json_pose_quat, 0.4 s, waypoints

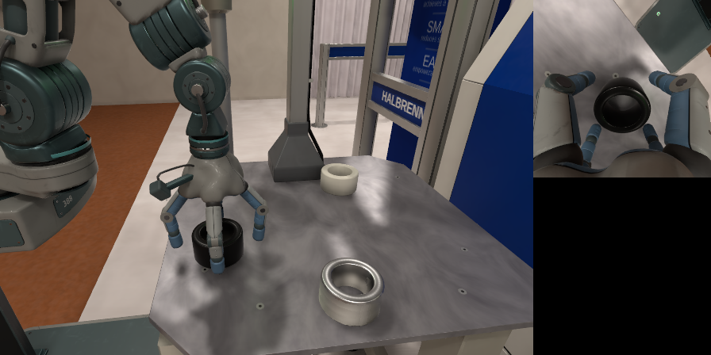R 448 -106 38, 0 0 -100, 0 100 0, 121, tips 0 -70 158, 70 0 158, 0 70 158, -70 0 158. Camera 477 -564 380, 11 88 -45, 99 -13 -1
{"arm": {"position": [0.448, -0.106, 0.038], "rotation": [0.001, 0.000, -1.000, -0.001], "gripper": 0.121, "thumb": [0.000, -0.070, 0.158], "index": [0.070, 0.000, 0.158], "middle": [0.000, 0.070, 0.158], "ring": [-0.070, 0.000, 0.158]}}

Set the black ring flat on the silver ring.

{"arm": {"position": [0.448, -0.106, 0.029], "rotation": [0.000, 0.000, -1.000, 0.000], "thumb": [0.000, -0.071, 0.157], "index": [0.071, 0.000, 0.158], "middle": [0.000, 0.070, 0.157], "ring": [-0.071, 0.000, 0.158]}}
